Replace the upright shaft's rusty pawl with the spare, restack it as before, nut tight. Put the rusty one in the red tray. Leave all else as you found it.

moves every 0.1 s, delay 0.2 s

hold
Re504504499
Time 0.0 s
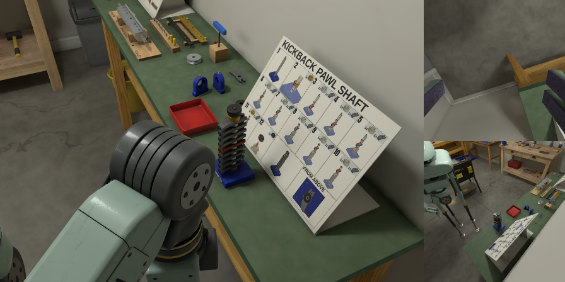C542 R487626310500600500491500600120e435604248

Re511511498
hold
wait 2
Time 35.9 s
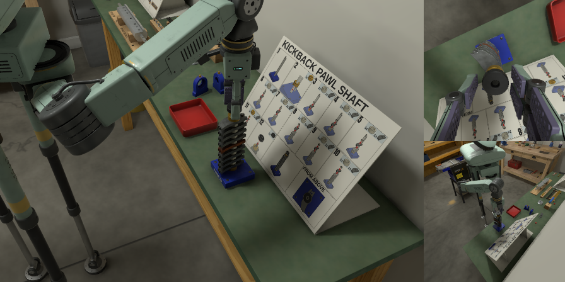C542 R510637431500600501498499600044e441608381

hold
R500500500500523500500
R500500500500546501500
R499500500500556501500
R499500500500555500500e492486504
R500500500500556500500e494490503
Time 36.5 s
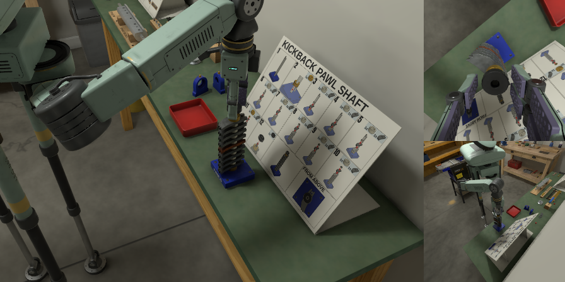C542 R510637431500600500531500595044e439605382

R500500500500555500500e500499500
R500500500500555500500
R500500500500556500500e499499500
R500499500500556500500e500500500
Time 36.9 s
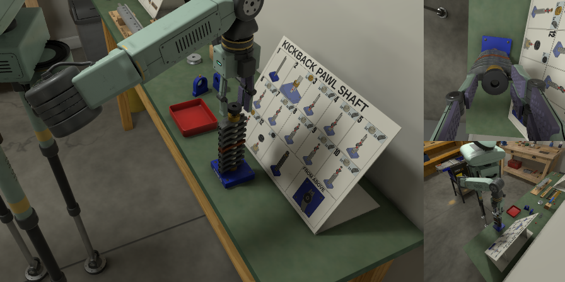C542 R510637431500600500591500542044e437601383

R500500500500556500500e500501500
R500500500500556500500e500502499
R500500500500553500484e500501500
R501500500500533500500
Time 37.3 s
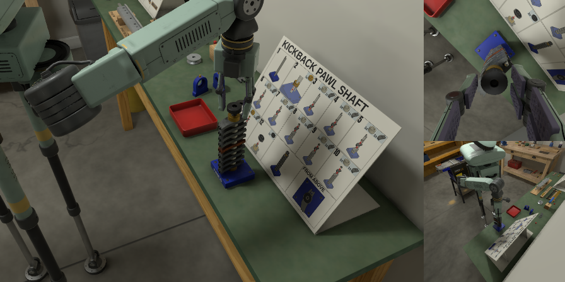C542 R510637431500600500592500462044e436600384

R500500500500511500500
R500500500500481500500
R500500500500456500500
R500500499500446500500
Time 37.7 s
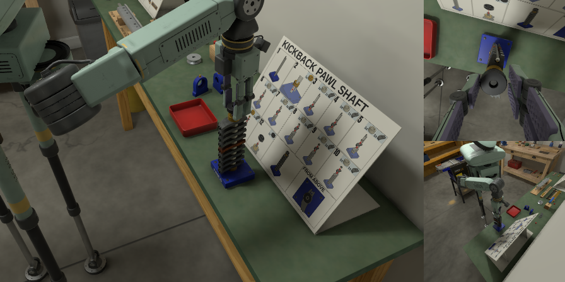C542 R510637431500600500562500422034e436600384

R500500499500444500500
R500500499500443500495e507514497
R500500500500444500500e503505499
R500500500500445500500e499499500
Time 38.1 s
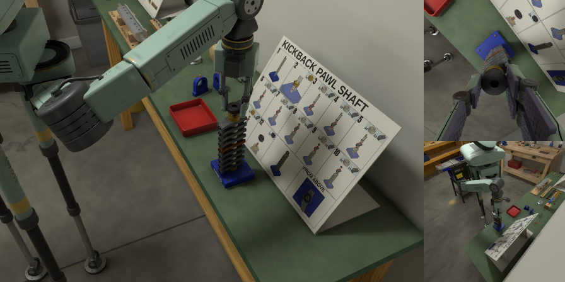C542 R510637431500600500599500483032e441608382

R500500499500443500500e500501499
R500500499500443500500e499499500
R500500500500444500500e500501500
R500500500500445500500e498498500
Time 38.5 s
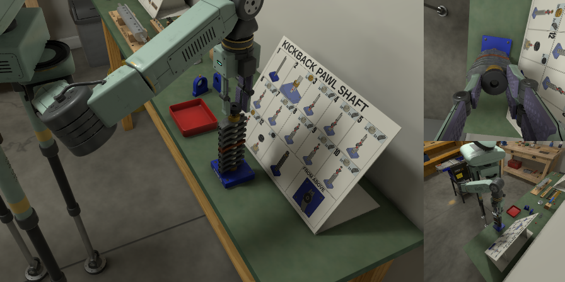C542 R510637431500600500578500562032e442609382

R500500500500448500500e501501500
R500498500500467500500
R500497500500487500500
hold
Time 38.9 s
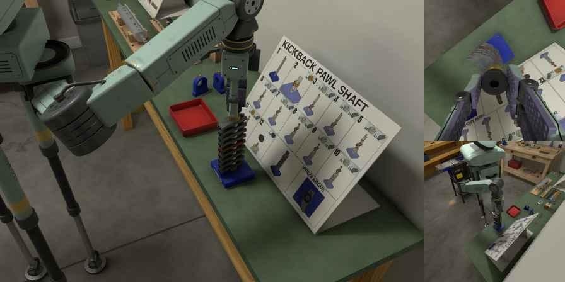C542 R510637431500600500509500600032e442609382

hold
hold
hold
R500490500
R500480498500502500500
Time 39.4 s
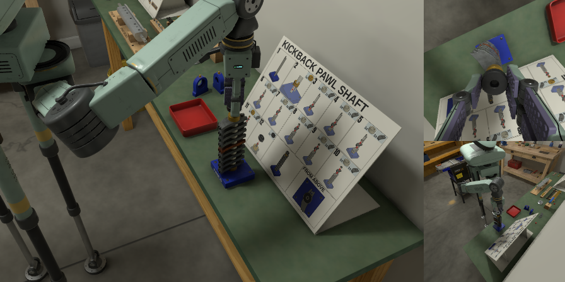C542 R510636431500600500498500600032e442610382

R503479490500509500500
R507485481500517500500
R511492472500526500500
R513497465500532500500
